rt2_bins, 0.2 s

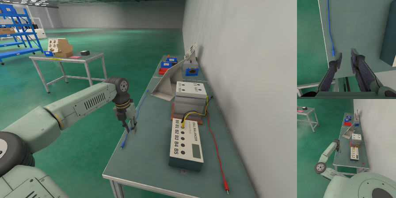R 634 280 108, 4 -14 -99, 13 -98 15, 26. Base. Head 21 32. Camera 240 32 570, 79 31 -52, 36 -93 0

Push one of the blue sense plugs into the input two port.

0 113 147 117 129 153 128 200 128 128 128 128 128
